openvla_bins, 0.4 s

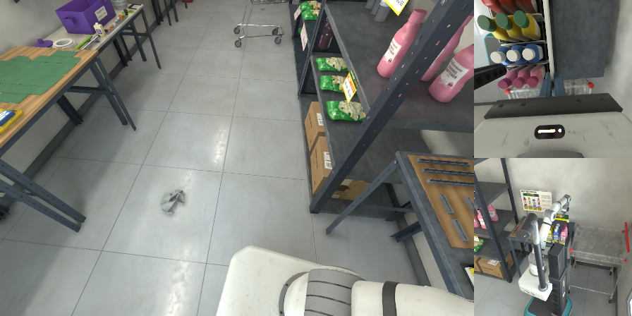R 805 359 220, 2 46 89, 99 9 -7, 4. Base. Camera 1524, 0 -61 -79

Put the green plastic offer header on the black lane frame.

128 133 134 128 128 128 0 128 128 128
